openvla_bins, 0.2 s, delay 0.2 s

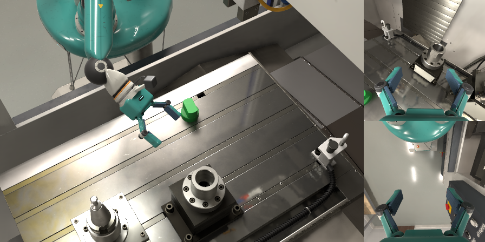R -647 -526 1331, -1 54 84, 52 72 -46, 96. L -32 26 1135, 75 65 12, -45 63 -64, 96. Camera 1203, 1 -54 -84

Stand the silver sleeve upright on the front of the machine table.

128 128 128 128 128 128 255 141 147 125 125 157 131 255
